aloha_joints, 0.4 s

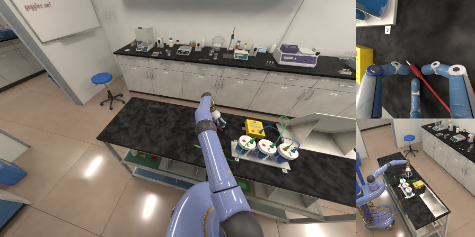R joints -29 82 -55 38 24 92 -65, 630 20 10, -24 -52 -82, 34 74 -58, 26, tips 0 -21 133, 19 11 133, -18 10 132. Torso joints 530. Base. Head 15 47. Camera 18 171 704, 66 18 -73, 26 -97 0
[-0.500, 1.423, -0.967, 0.655, 0.426, 1.600, -1.127, 0.19, 0.000, -0.021, 0.133, 0.019, 0.011, 0.133, -0.018, 0.010, 0.132, 0.530, 0.000, 0.000, 0.000, 0.260, 0.821]

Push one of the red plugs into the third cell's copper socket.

[-0.494, 1.427, -0.964, 0.653, 0.426, 1.596, -1.130, 0.13, 0.000, -0.016, 0.133, 0.015, 0.009, 0.133, -0.014, 0.008, 0.132, 0.530, 0.000, 0.000, 0.000, 0.259, 0.821]
